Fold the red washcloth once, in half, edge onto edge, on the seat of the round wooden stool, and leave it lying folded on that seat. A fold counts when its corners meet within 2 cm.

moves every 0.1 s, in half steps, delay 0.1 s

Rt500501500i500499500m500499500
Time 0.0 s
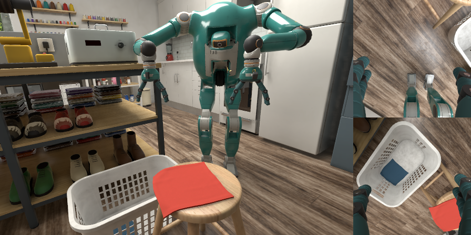C517 R468536475501600500598499478126t500425646i512574647m488574647e448468547 L578541449501600500402501521126t500575645i512426647m488426647e644473482

R511482483501510497500t500509500i500491500m500491500
R529456456502524493500t500512500i500488500m500488500
R543436436501532491500t500511500i500489500m500489500
R544432433503534490500t500508499i500490499m500490499
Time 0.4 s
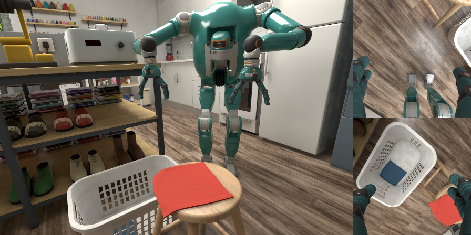C517 R472530469504600500594496467112t500435646i512564647m488564647e450468543 L578541449501600500402501521126t500575645i512426647m488426647e644473482

R545432435503536490500t500507500i500489500m500489500
R545434435501536491500t500506500i500489500m500489500
R545434435499536490500t500506500i500488500m500488500
R544432433499536490500t500507500i500489500m500489500
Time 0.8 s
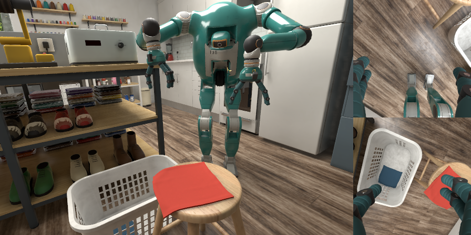C517 R482516455512599500582490444092t500443646i512552647m488552647e457465529 L578541449501600500402501521126t500575645i512426647m488426647e644473482

R544432433499534490500t500508500i500489500m500489500
R545432435497534491500t500508500i500488500m500488500
R546432433495536491500t500509500i500490500m500490500
R545432435495536491500t500509500i500495500m500495500
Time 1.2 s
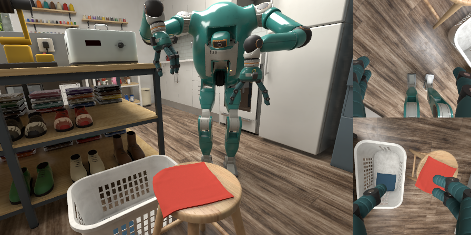C517 R491502442518598496566485426073t500450646i512540647m488540647e466459517 L578541449501600500402501521126t500575645i512426647m488426647e644473482

R547432434495534491500t500509500i500496500m500496500
R546432433495534491500t500509500
R546430433495534491500t500503499i500495499m500495499
R545430435493536492500t500514497i500487497m500487497
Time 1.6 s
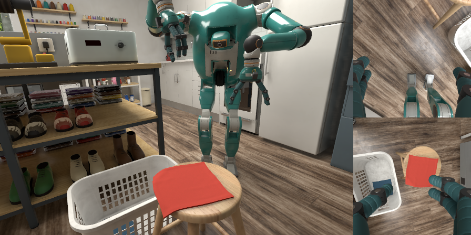C517 R502486426523596487540478411055t500462646i512533647m488533647e477450507 L578541449501600500402501521126t500575645i512426647m488426647e644473482

R534448452494526494500t500504499i500497499m500497499
R515478478497512497500t500514498i500493499m500493499
Rt500497501i500507501m500507501
Ri500506501m500506501
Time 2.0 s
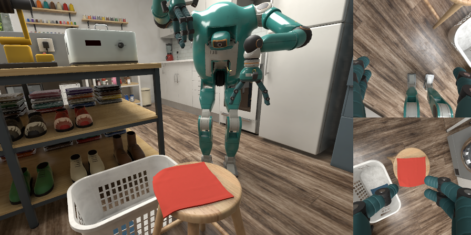C517 R508477418524595481525475407040t500470644i512527645m488527645e485442501 L578541449501600500402501521126t500575645i512426647m488426647e644473482

hold
hold
E502490
E506466
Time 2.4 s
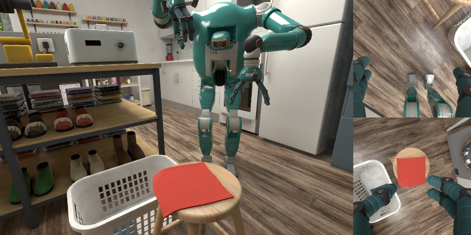C517 R508477418524595480525474407049t500467645i512532646m488532646e485442501 L578541449501600500402501521126t500575645i512426647m488426647e644473482

E512432
E517401
E521381
E521379
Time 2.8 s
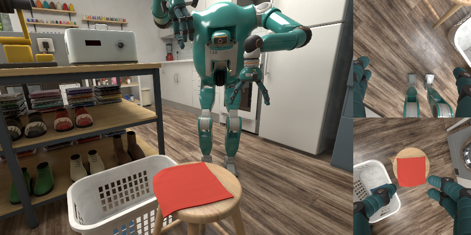C517 R508477418524595480525474407049t500467645i512532646m488532646e485442501 L578541449501600500402501521126t500575645i512426647m488426647e644473482

E519393
E513424
hold
hold
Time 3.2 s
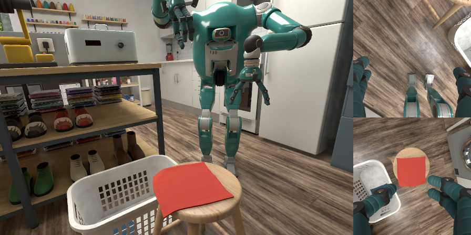C517 R508477418524595480525474407049t500467645i512532646m488532646e485442501 L578541449501600500402501521126t500575645i512426647m488426647e644473482

hold
hold
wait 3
R500502500 L500502500
R500510500e496508499 L500508502e502506498
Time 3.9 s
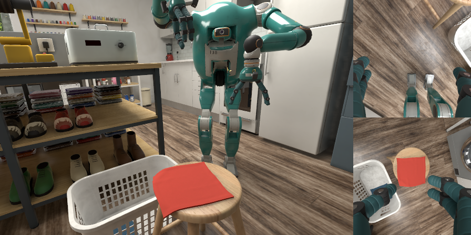C517 R508477418524595480525474407049t500467645i512532646m488532646e485442501 L578541449501600500402501521126t500575645i512426647m488426647e644473482

R500518500e495522497 L500518502e503514495
R500526500e495534495 L500524502502500500500e502522491
R500530500e495542495 L500528502e504528491
R500534500500500500500e492548493 L500534502e506534489
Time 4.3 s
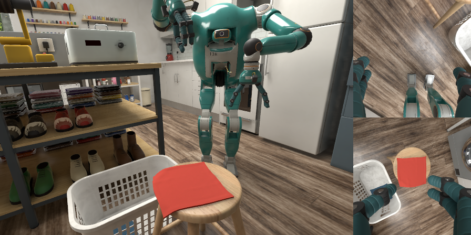C517 R508481418524595481526475407049t500467645i512532646m488532646e484447501 L578544450501600501402501521126t500575645i512426647m488426647e645476481

R500538500e492552493 L500538500e506540489
R500542500e494556493 L500544500e504544491
R500546500500500500500e495556495 L500546498e503544493
R500548500e495554495 L500548500e501544494
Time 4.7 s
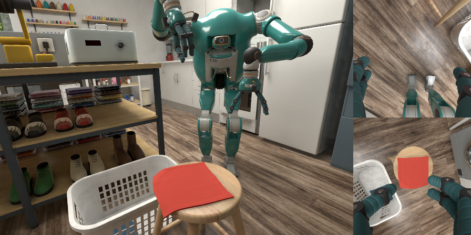C517 R508489418524595481526475407049t500467645i512532646m488532646e483458499 L578552450501600501402501522126t500575645i512426647m488426647e646484479

R500540500e495550495 L500540500e503542493
R500536500e497548495 L500538498e503540493
R500538500e497546497 L500538498e501540494
R500540500e497546497 L500540500e501540496
